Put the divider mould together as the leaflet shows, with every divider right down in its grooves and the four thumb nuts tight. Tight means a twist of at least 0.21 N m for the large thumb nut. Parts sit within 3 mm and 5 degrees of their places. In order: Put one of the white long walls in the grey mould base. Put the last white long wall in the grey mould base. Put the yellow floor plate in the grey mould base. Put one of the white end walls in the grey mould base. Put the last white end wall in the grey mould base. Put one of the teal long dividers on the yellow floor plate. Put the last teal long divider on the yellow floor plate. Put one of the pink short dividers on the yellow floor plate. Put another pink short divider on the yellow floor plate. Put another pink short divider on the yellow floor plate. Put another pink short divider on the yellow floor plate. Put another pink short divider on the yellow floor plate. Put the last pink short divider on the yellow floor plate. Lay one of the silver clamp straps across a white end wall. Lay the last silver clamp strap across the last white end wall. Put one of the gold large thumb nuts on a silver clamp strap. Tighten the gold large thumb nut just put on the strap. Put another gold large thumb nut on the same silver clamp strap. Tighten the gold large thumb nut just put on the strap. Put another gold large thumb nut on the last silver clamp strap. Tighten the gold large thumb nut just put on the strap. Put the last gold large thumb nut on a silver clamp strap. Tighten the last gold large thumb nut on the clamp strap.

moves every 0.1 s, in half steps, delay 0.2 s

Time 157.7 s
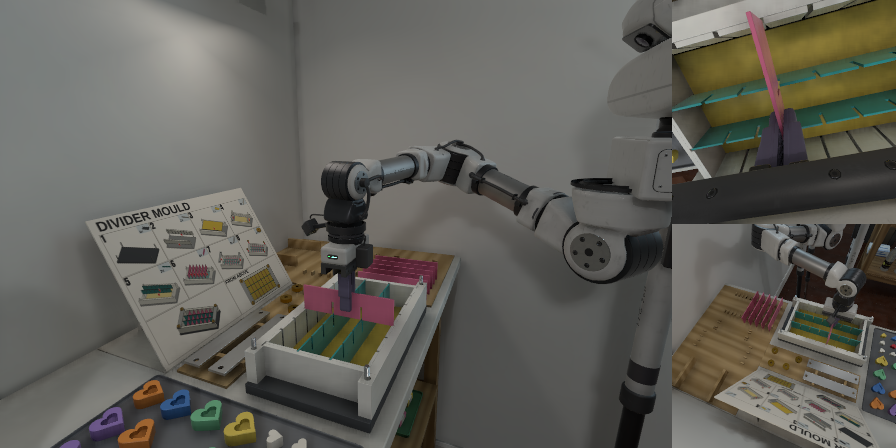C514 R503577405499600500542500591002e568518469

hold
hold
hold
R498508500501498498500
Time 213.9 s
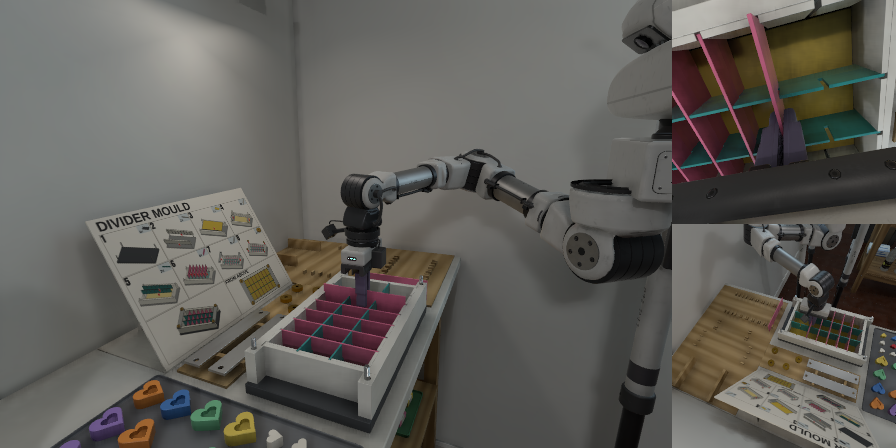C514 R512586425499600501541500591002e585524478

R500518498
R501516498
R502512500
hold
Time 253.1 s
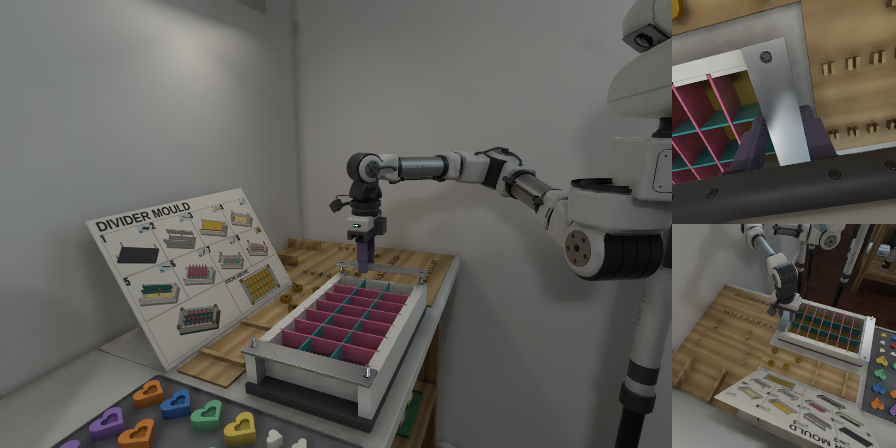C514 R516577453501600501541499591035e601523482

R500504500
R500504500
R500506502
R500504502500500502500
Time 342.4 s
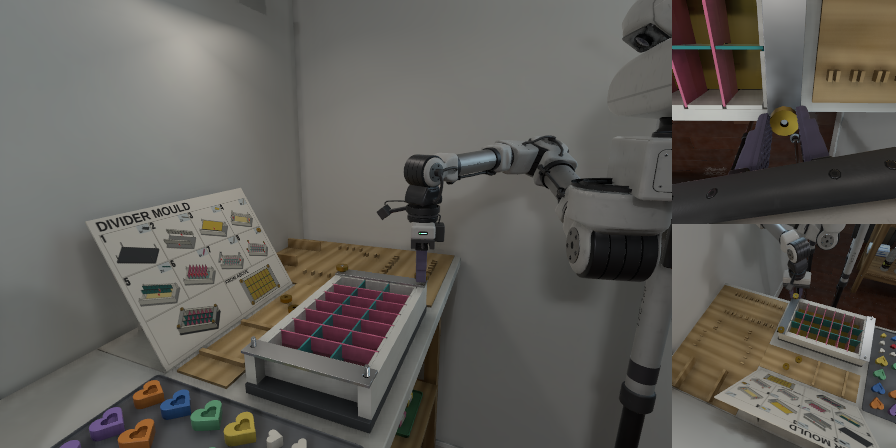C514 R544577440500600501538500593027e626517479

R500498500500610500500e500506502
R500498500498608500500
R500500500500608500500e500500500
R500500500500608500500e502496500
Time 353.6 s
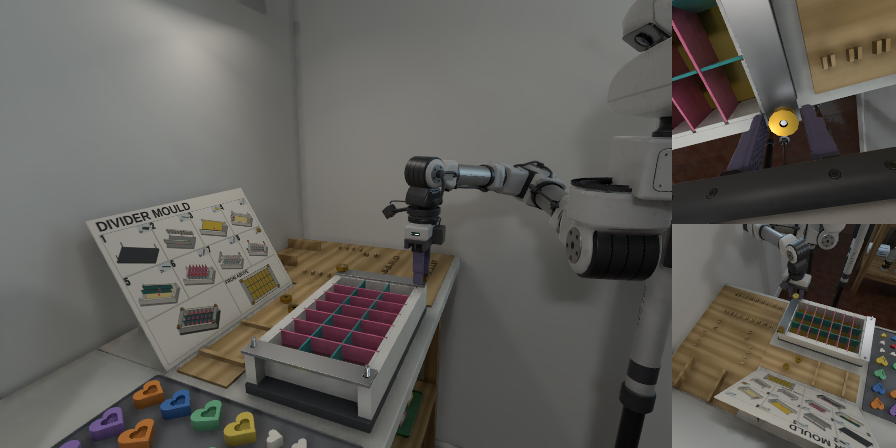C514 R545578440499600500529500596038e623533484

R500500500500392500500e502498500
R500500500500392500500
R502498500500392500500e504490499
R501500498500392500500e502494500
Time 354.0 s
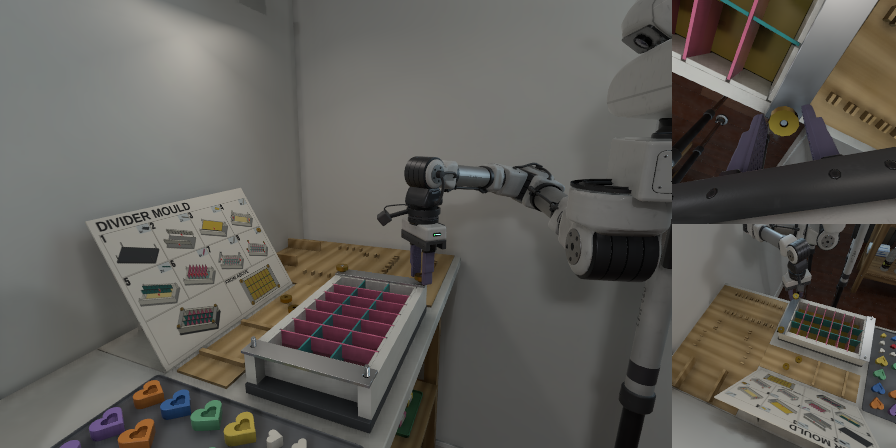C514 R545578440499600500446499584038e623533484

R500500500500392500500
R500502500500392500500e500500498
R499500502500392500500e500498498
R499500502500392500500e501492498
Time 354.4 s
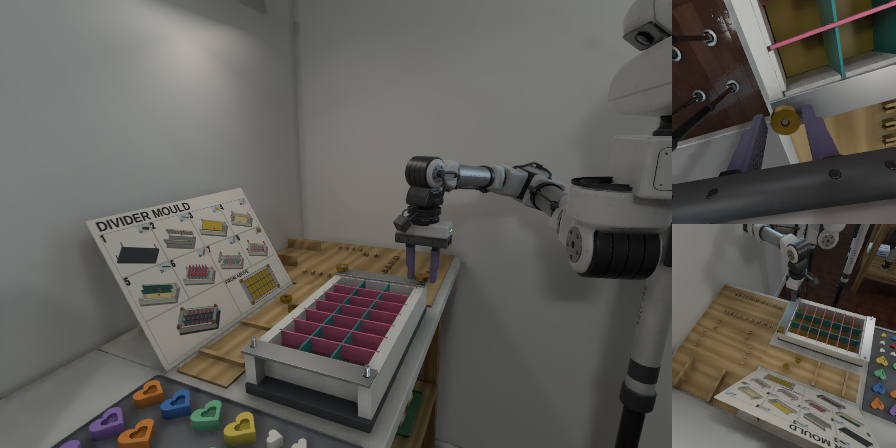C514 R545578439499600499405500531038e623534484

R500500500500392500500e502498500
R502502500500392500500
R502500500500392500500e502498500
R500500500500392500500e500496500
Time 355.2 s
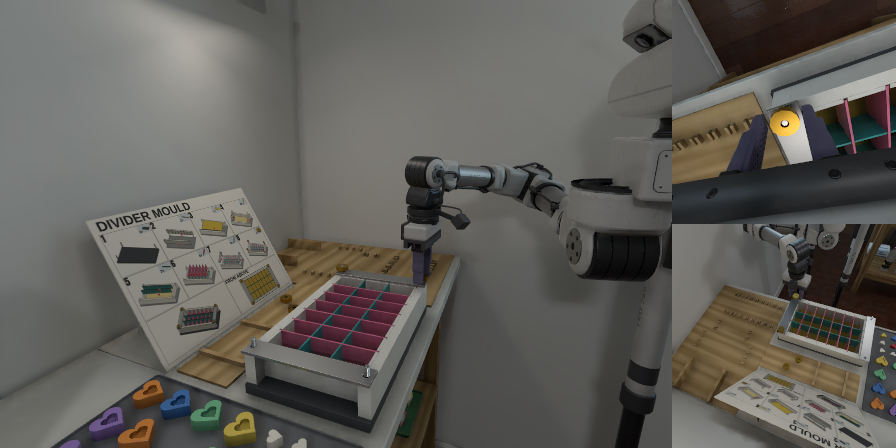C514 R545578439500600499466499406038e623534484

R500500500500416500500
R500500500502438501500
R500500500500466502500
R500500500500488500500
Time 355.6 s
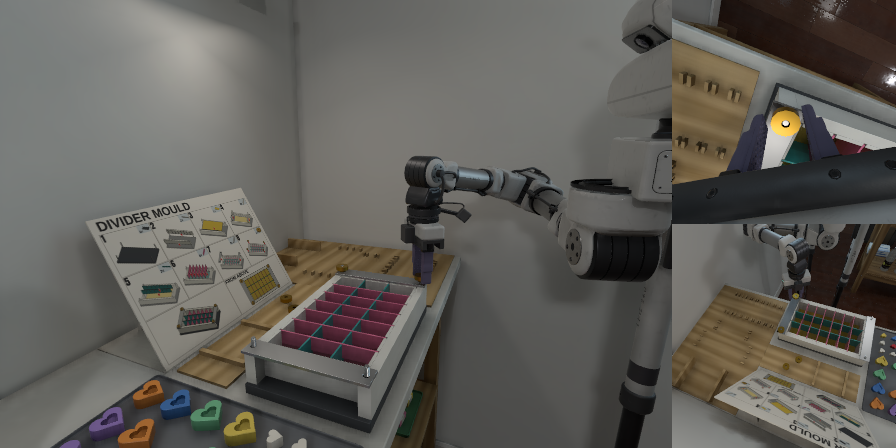C514 R546578440500600500526500403038e622538484

hold
R500500500500500500494
R500500500500500500500
hold
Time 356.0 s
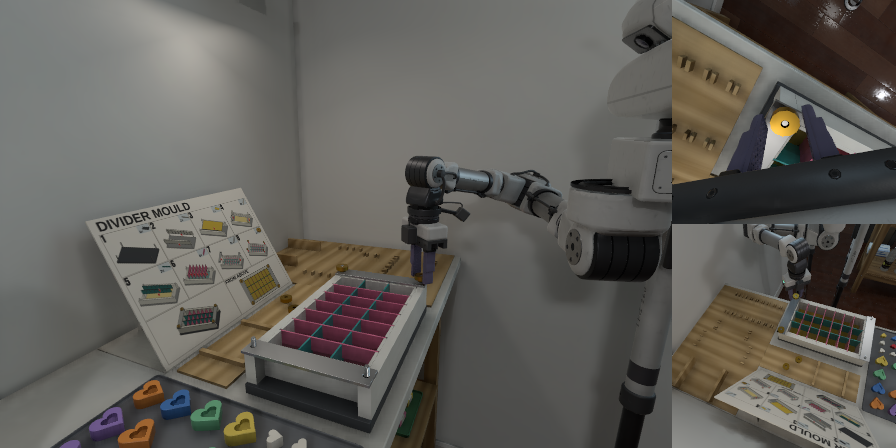C514 R546578440500600500531500405036e622539484

R500500500500500500494
hold
R500500502500500500494
hold
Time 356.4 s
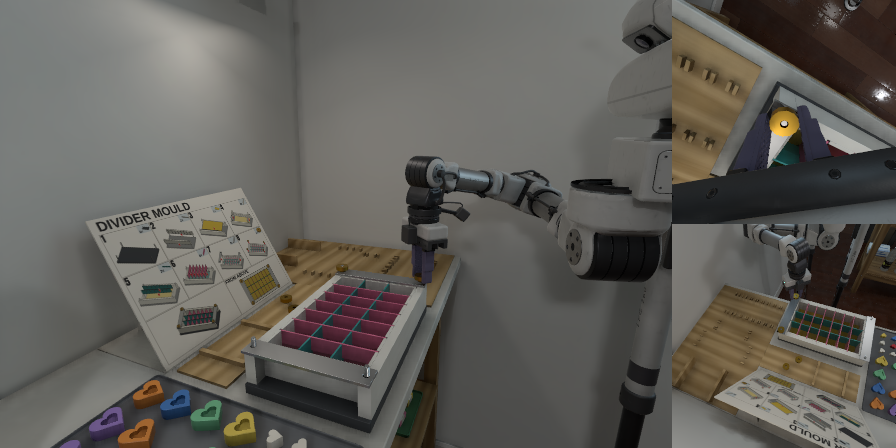C514 R546578440500600499531499405029e622539484

hold
R500500502502504500500
R500500502500522500500
R500500500500544500500
R500500500500572500500
R498500500500594500500
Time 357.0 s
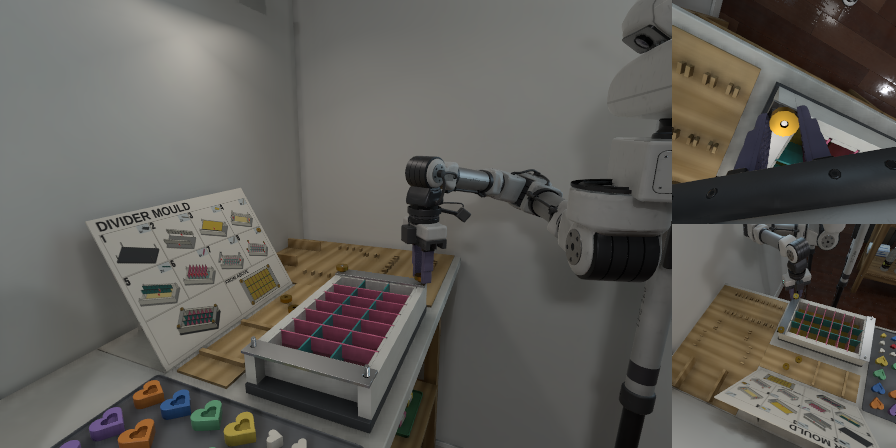C514 R546578439500600499511499401029e622537484

R499500502500604500500
R499500502500608500500e510450489
R499500502500610500500
R499500502500610500500
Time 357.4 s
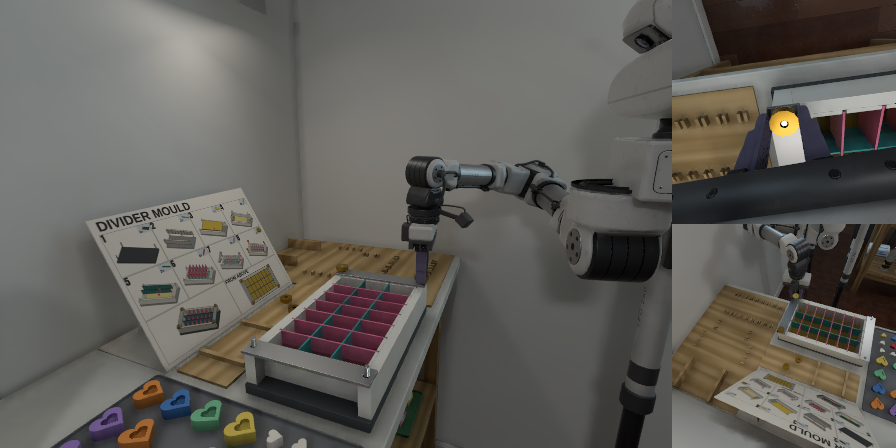C514 R545578439500600499449499414029e624530483

R499500502500608500500
R499500502500608500500
R500500500500610500504
R500500500500610500504e504478491
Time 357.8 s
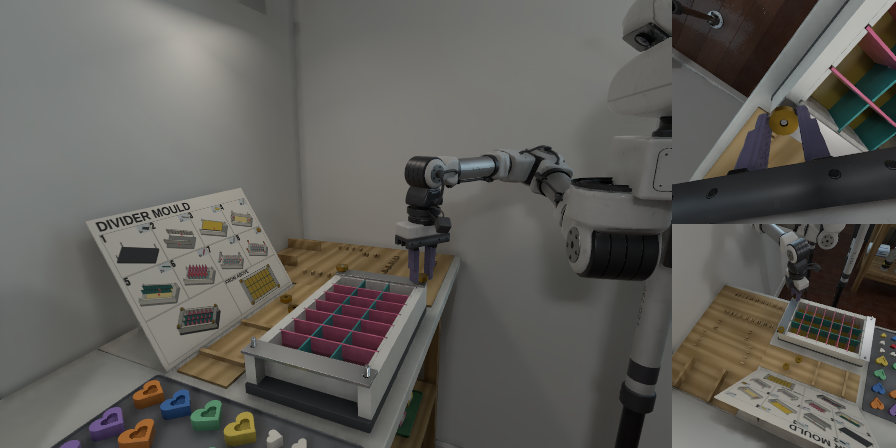C514 R545578439499600499404499474027e626520480

R500500500500608500500e502486493
R500500500500608500500e499506502
R500500500500608500500
R500500500498608500500e499508502
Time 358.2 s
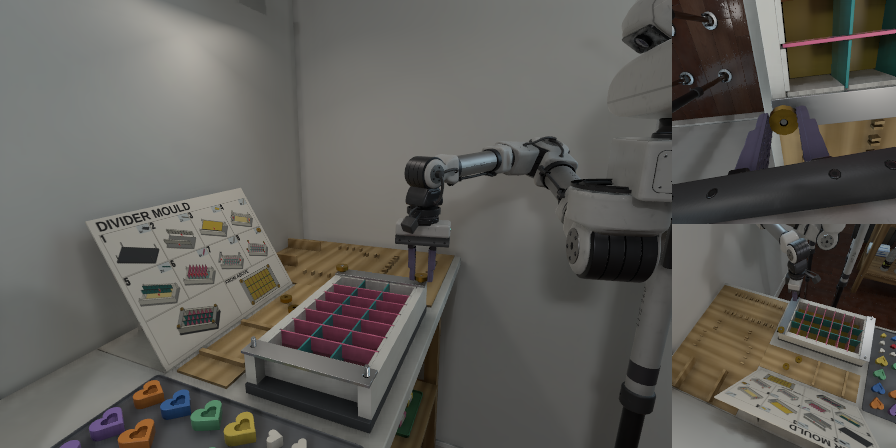C514 R545578440499600500413499549027e627517479

R500500498498608500500e500500500
R498500499500608500500e498504500
R498502500500608500500e500496498
R498502500500608500500e499506502
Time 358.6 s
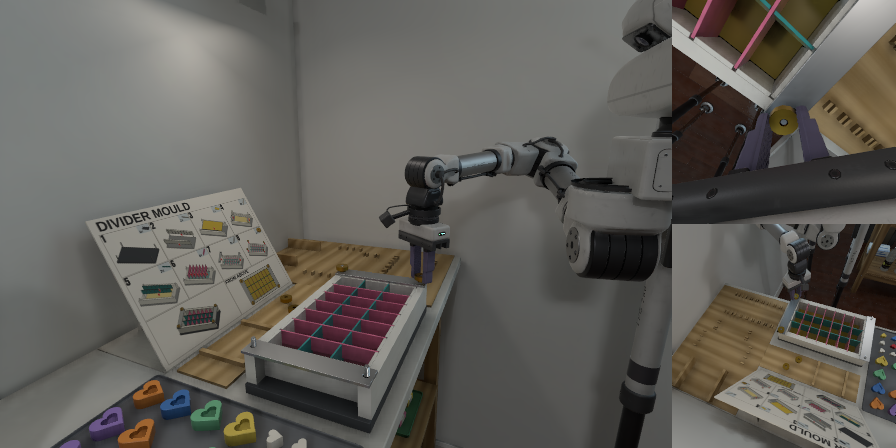C514 R545578440499600500471499596027e626517479

R498502500500608500500e500500502
R498500500498608500500e499506502
R498500500498610500500e500502500
R496500501500610500500e501494498
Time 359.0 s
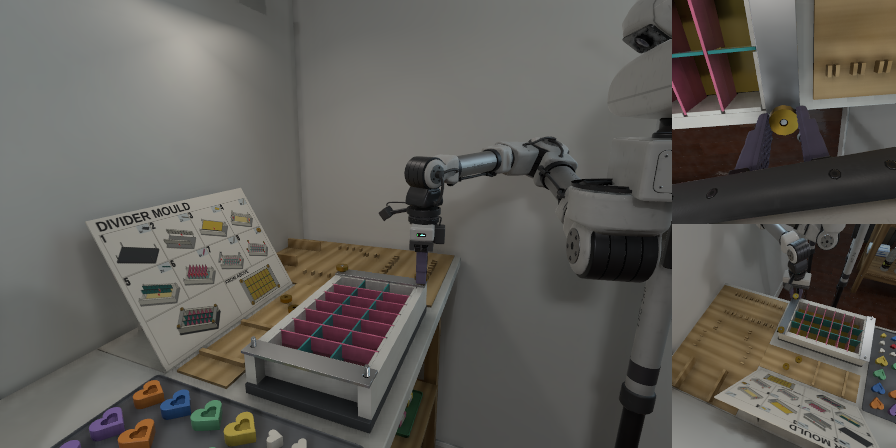C514 R545578440500600500554500584027e626517479

R496500501500608500500e500500500
R499500502500608500500e500498500
R499500502500608500500e499504502
R499502502500608500500e501490498
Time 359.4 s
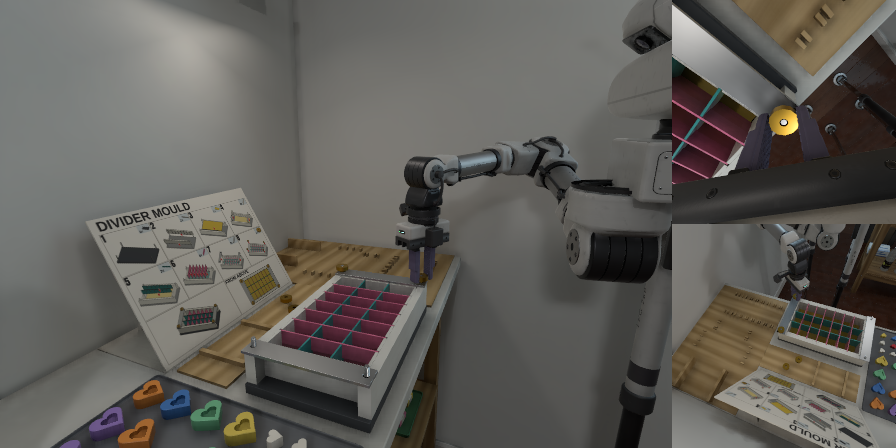C514 R545578440500600500595500532027e626517479

R499502502500608500500e500502500
R499502502500604500500e501496498
R499502502500586500500
R500502502500562500514
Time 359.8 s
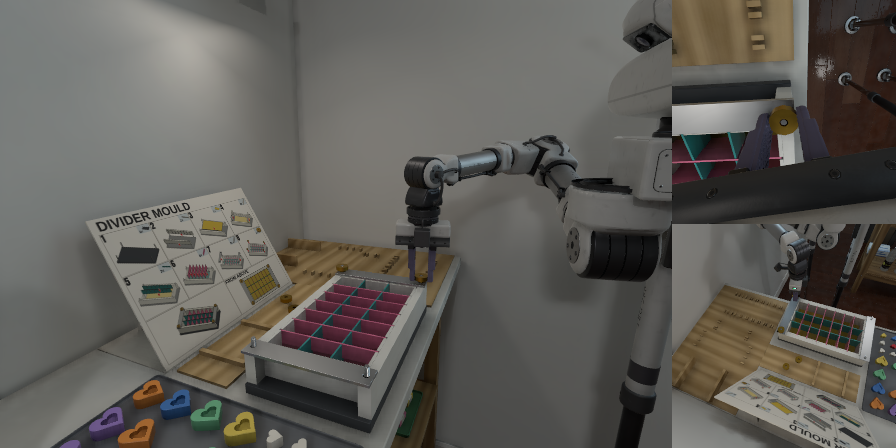C514 R545578440500600500591500458027e626516479

R500502502500534500511
hold
R500500500500502500500
hold
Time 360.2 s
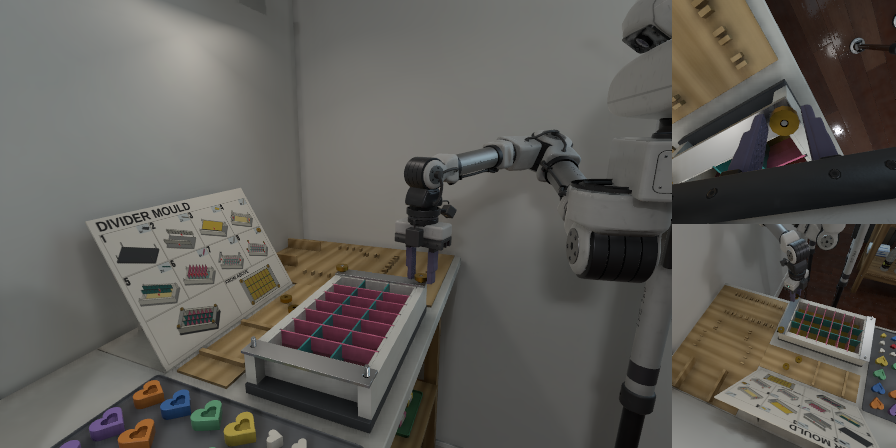C514 R545579440500600500574500433041e627513477

hold
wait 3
R500500500500478500500
R500500500500454500500e497526511
R500500500500428500500
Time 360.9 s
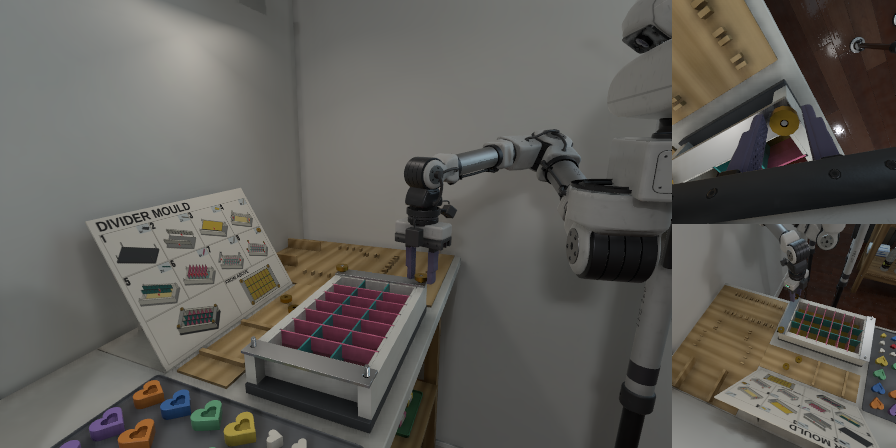C514 R545578440500600500575500434038e627513477

R499500502500408500500
R500500502500396500500
R502500500500392500500e492550516
R501500498500392502500
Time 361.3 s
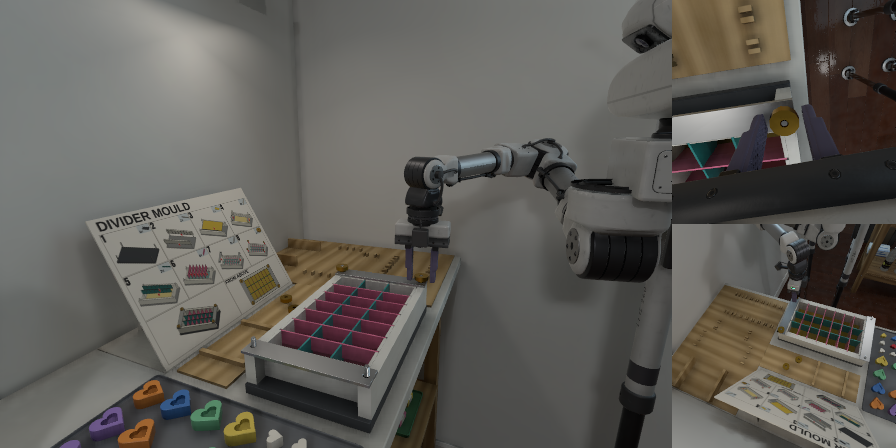C514 R545578440500600500599500483038e626521481

R500500498500392502500
R500500498502392500500
R500500500502392500500
R500500500500392500500e497512503
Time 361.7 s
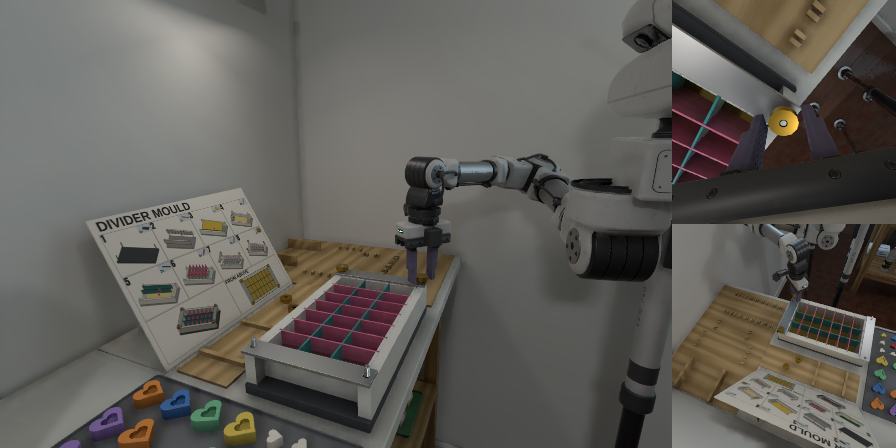C514 R545578440500600500582500557038e624531483

R500500502500392500500
R500500502500392500500e498508500
R500500500500392500500e502496500
R500498500500392500500
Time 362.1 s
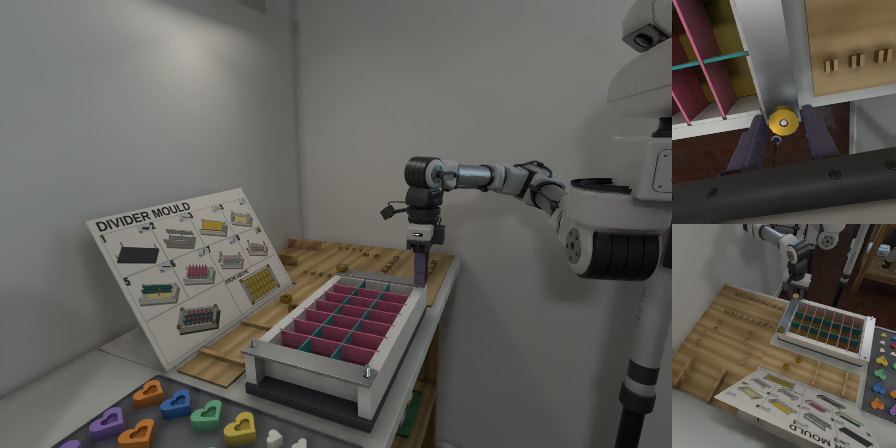C514 R545578440499600500510500599038e623534484

R501498498500392500500e500498500
R500502498500392500500e502498500
R498500500500392500500e500498500
R500500500500392500500e504494499
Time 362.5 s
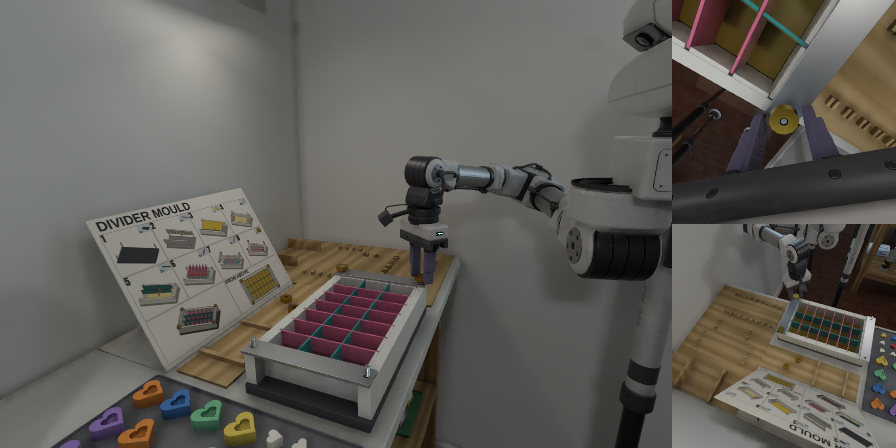C514 R545578439499600500446500584038e623533484

R500500500500392500500
R502500500500392500500e502500500
R500500500500392500500e500498500
R500500502500392500500
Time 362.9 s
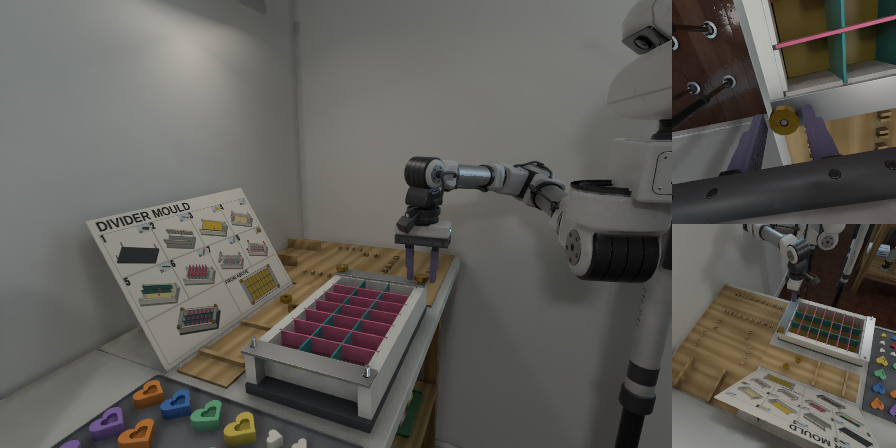C514 R545578439500600500403500522038e623534484

R500500502500390500500e502498500
R500502500500392500500e504496499
R500500500500392500500e498502500
R500502498500392500500e498500500
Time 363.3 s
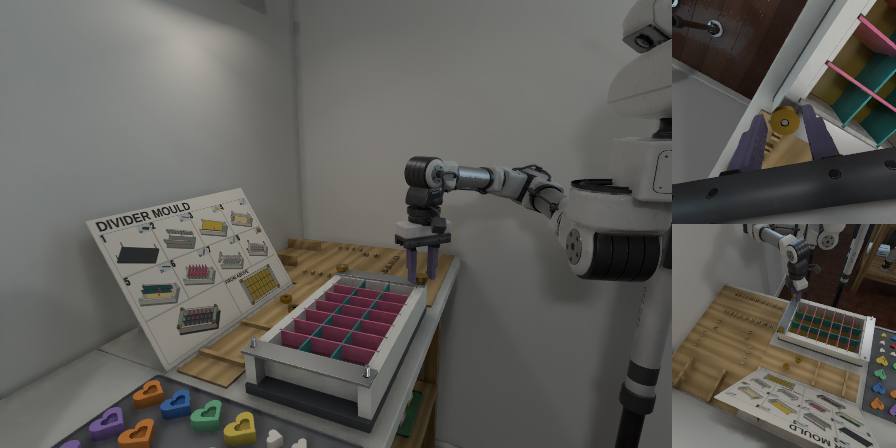C514 R545578440500600499415500448038e623533484

R500502498500392500500
R500502500500392500500e495520503
R498500500500396500500
R498500500500416500500
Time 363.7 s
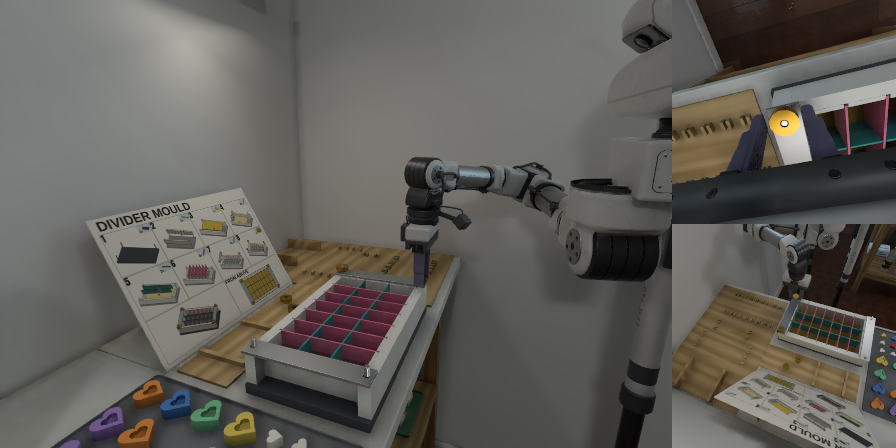C514 R545579439500600499475499403038e622536484

R500498500500438500500
R502500500500466500500
R500500500
hold
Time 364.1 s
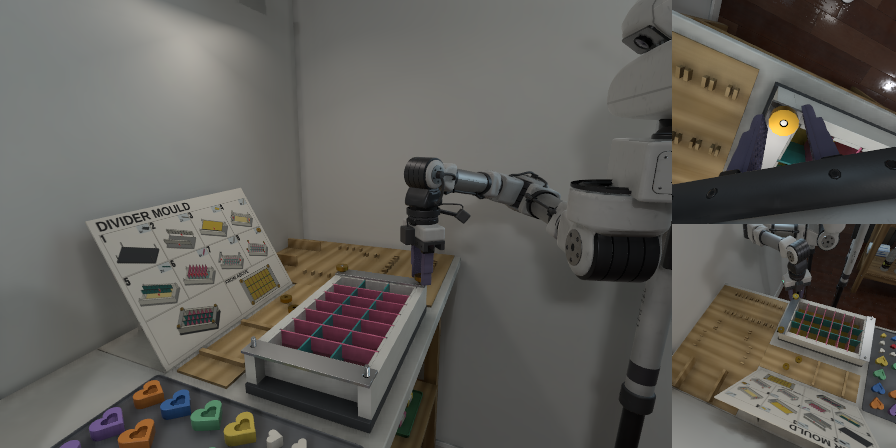C514 R545578440501600499529499404038e621541485

R500500500500500500494
hold
hold
hold
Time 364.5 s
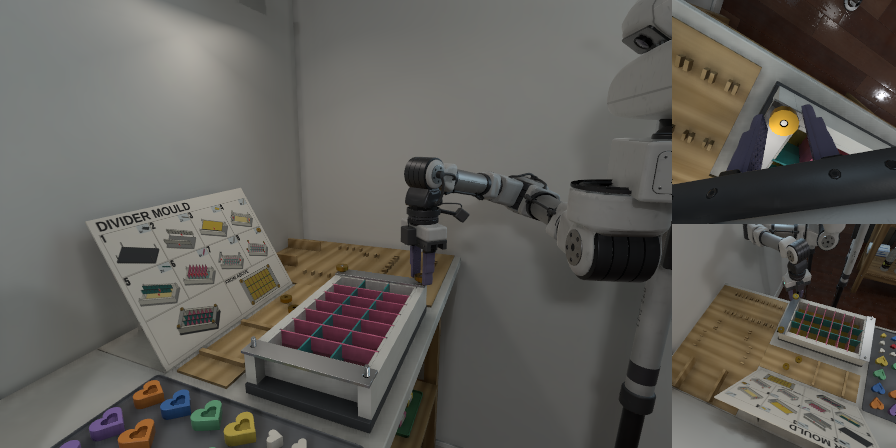C514 R545578439500600499532499405038e621541485

R500500500500502500494
hold
R500500500500500500494
hold
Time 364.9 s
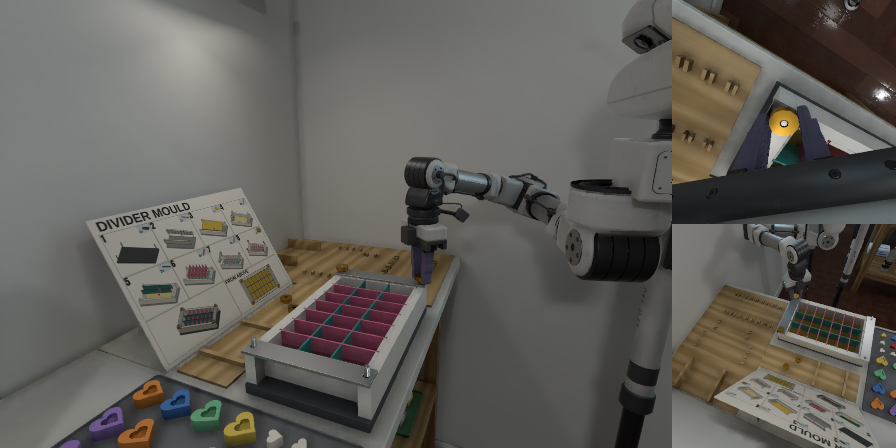C514 R545578439500600499531499405029e621541485

R500500500500502500500
R500500500500520500500
R500498500500544500500
R500498500500572500500
R500498500500594500500
R500498502500604500500
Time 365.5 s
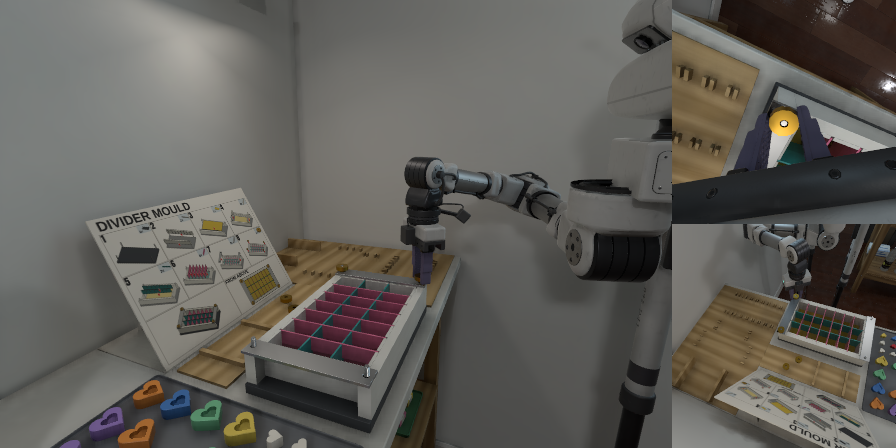C514 R545578439500600499511499401029e622538484

R500498502500608500500
R500498500500608500500
R500498500500608500500
R500498500500608500500e511450487
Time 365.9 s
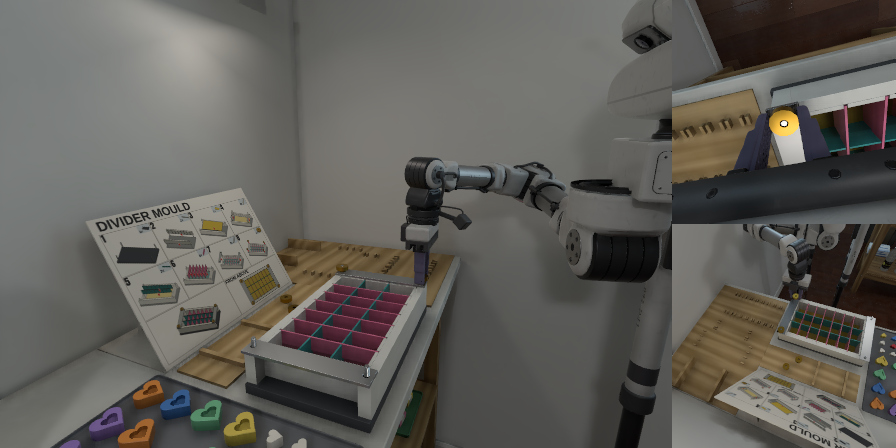C514 R545579439500600499441499419029e624530483

R500498500500608500500
R500498502500608500500
R500498502500608500500
R500498502500608500500e502480493
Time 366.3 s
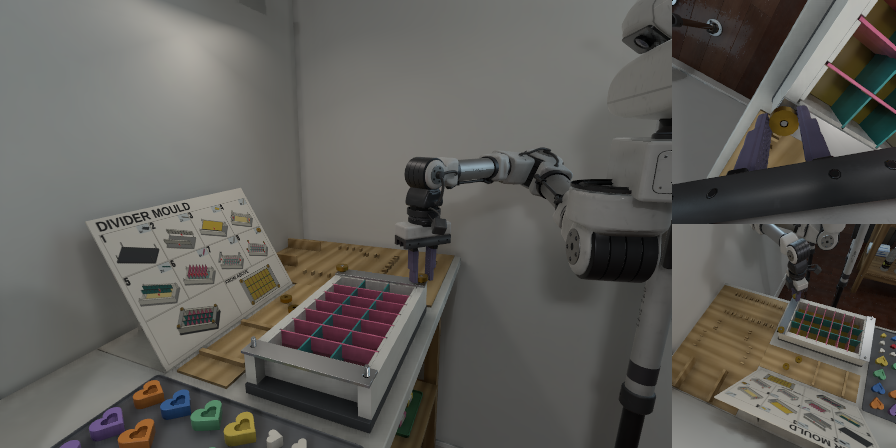C514 R545579439499600500401499483029e626520480

R500498500500608500500e501488496
R500498500500608500500e500498500
R500498500500610500500e501496498
R500498500500610500500e500504502
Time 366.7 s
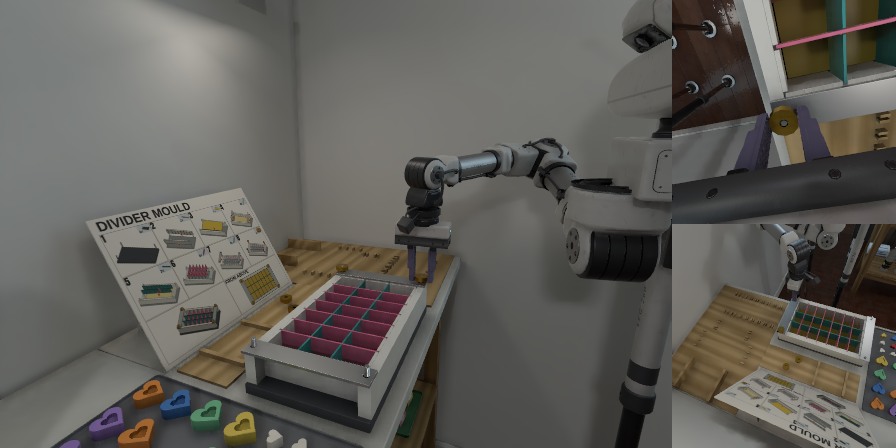C514 R545579439499600500418499557029e627517479

R500498500500608500500e500500500
R500498502500608500500e500504502
R500500502500608500494e500500500
R500500502500608500500e503492497
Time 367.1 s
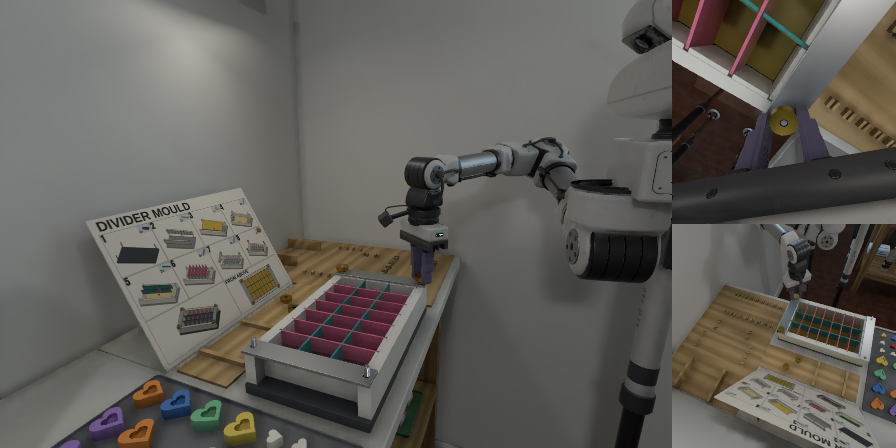C514 R545579440499600500490499600027e626517479

R500500502498608500500e502498500
R500500502498608500500e502498500
R500500502500608500500e500506502
R500500502500610500500e500502500
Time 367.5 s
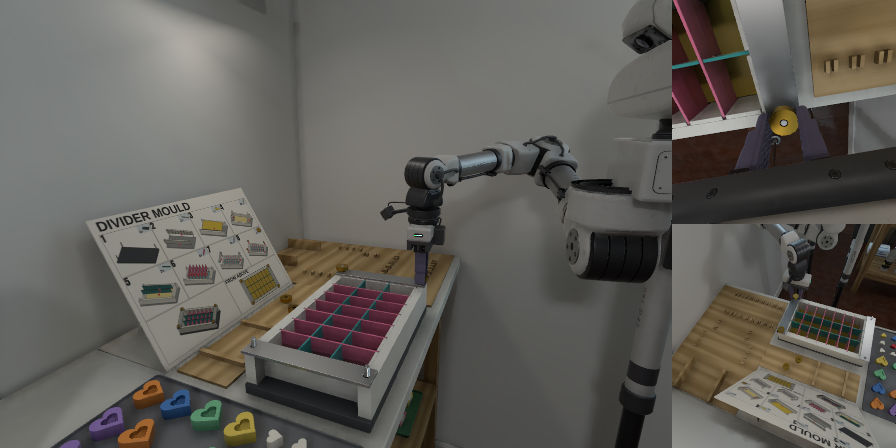C514 R545579440500600500554500584027e627517479

R500498502500610500500e499508502
R500498502500608500500
R500498502500608500500e500500500
R500498502500608500500e500496498
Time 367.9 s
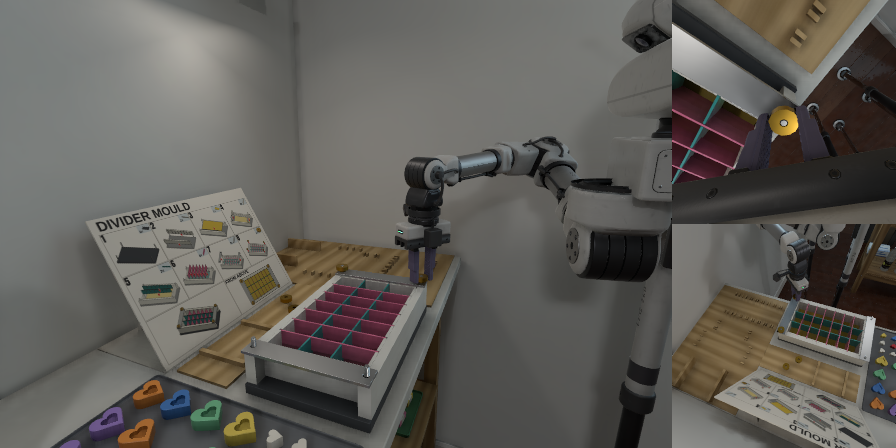C514 R545579440500600500598500522027e627516479

R500498502500604500500
R500498502500584500500
R500498502500562500500
R500500502500534500500
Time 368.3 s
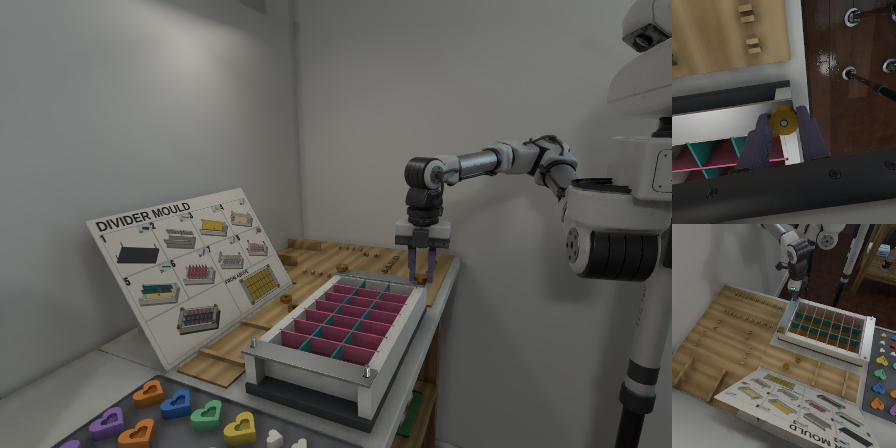C514 R545579440500600500587500450027e627513477

R500498502500514500500
hold
hold
R500498502500498500515
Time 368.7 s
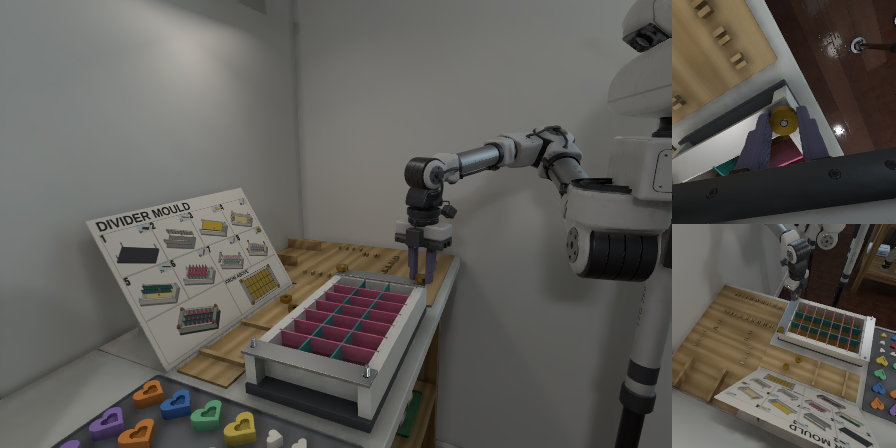C514 R545579440500600500574500433027e627510476

R500498502500498500511
hold
hold
hold
hold
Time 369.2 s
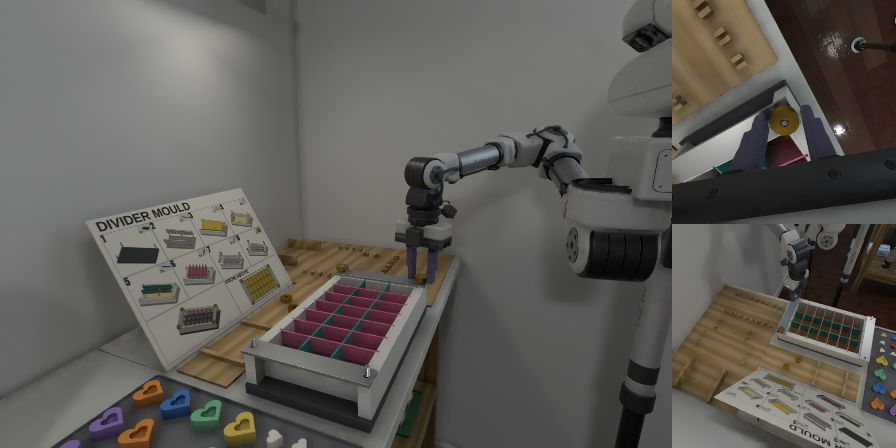C514 R545578440500600500574500433042e628510476

hold
R500502500500500500506
hold
hold
hold
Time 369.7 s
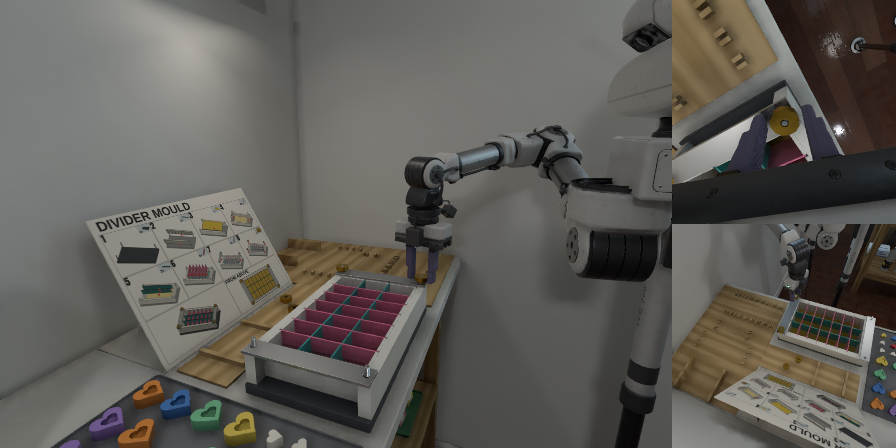C514 R545579440500600500574500433038e627510476

R500500498500478500500
R501500498500454500500
R502500500500424500500e496542517
R502500500500404500500
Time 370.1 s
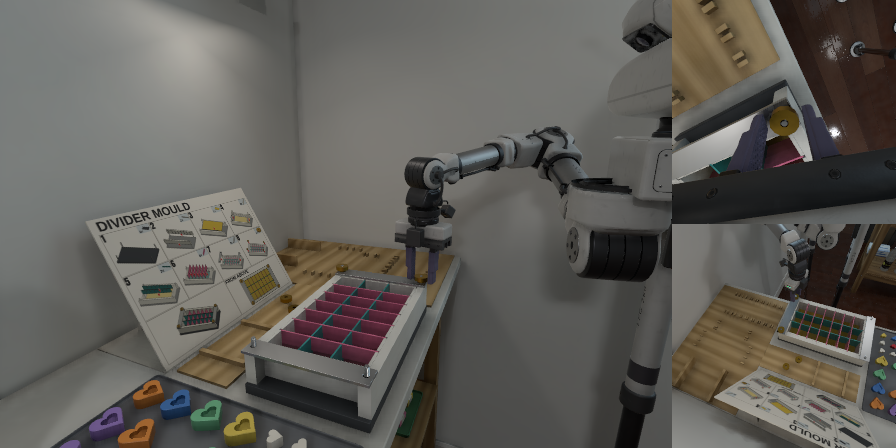C514 R545579440500600500584500445038e627512477

R500500500500392500500
R500500500500390500500
R498500500502390500500e487550516
R498500500502394500500
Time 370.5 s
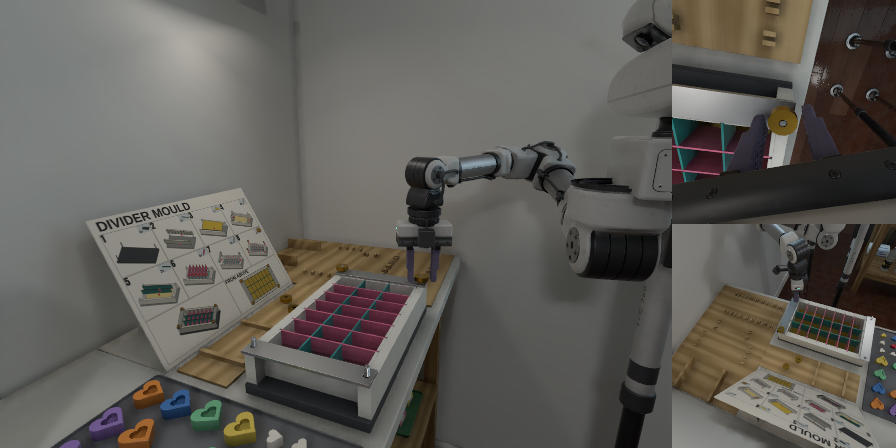C514 R545579440500600500599500515038e626522481

R498500499500412500500
R500500498500434500500
R500500500500464500500
hold
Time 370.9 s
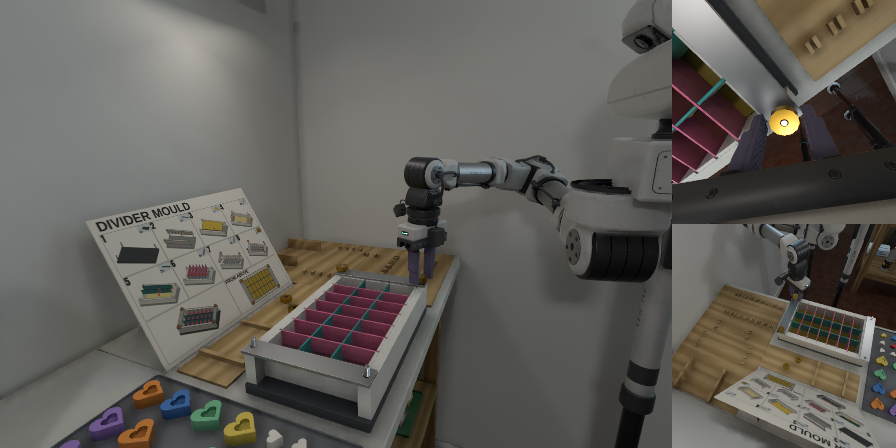C514 R545579440500600500568500573038e624530483

hold
R500502500500500500494
hold
hold
hold
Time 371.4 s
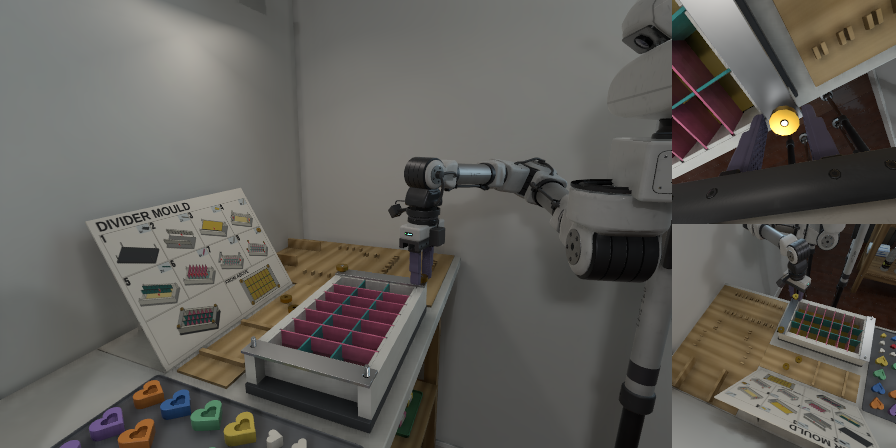C514 R545579440500600500567500575038e623531483

hold
R500498500500500500494
hold
R500498498500500500494
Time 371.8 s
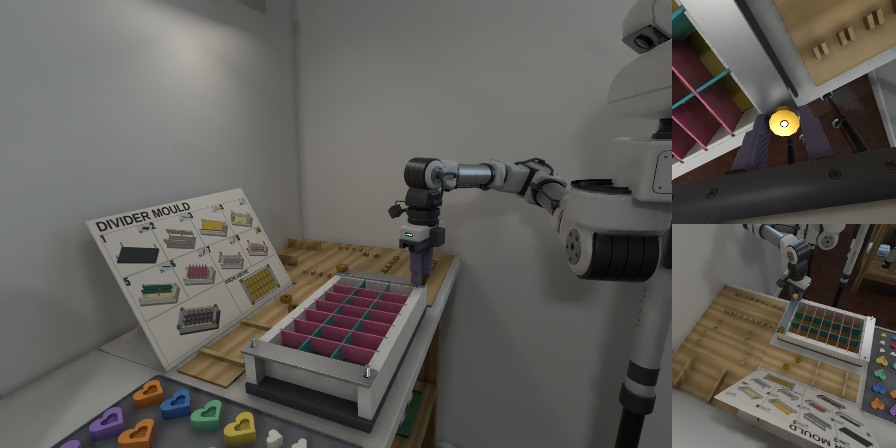C514 R545579440500600500567500575028e624531483

hold
hold
R500498500500504500500
R502498500500522500500
R502498500500546500500
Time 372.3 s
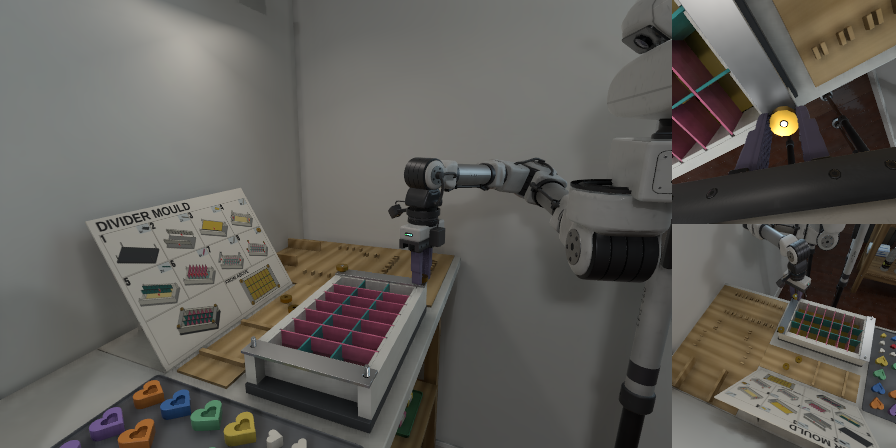C514 R545579440500600500567500574027e624530483

R502498500500574500500
R502498500500596500500
R502498500500608500500e509458487
R500498500500612500500
